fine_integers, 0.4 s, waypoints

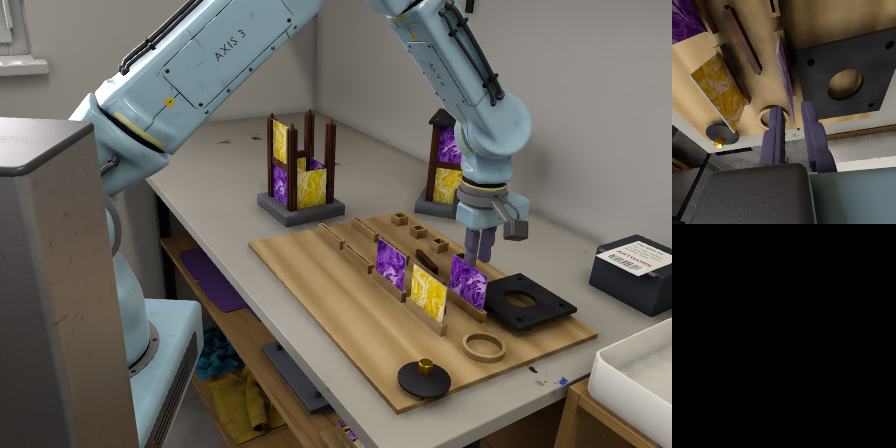R 273 -492 108, 0 0 -100, 50 -86 0, 16. Base. Camera -494 -298 504, 91 1 -42, 3 -100 3
27321,-49167,10818,30283,8205,-19,1599,0,0,0

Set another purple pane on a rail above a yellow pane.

27568,-49548,8616,30291,8206,-24,1600,-7,-2,-3
